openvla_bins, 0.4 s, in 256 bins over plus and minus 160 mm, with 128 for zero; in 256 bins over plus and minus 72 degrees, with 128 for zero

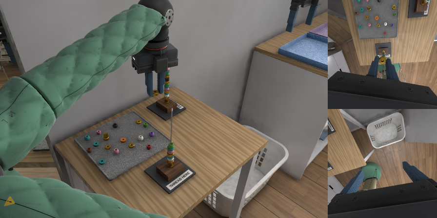R 478 -298 990, -1 80 60, 80 -35 49, 110. L -24 -53 774, -1 80 60, 91 -24 34, 20. Base. Camera 712, 1 -80 -60

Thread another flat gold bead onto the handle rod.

128 128 128 128 128 128 255 159 146 104 128 128 128 41 128 128 128
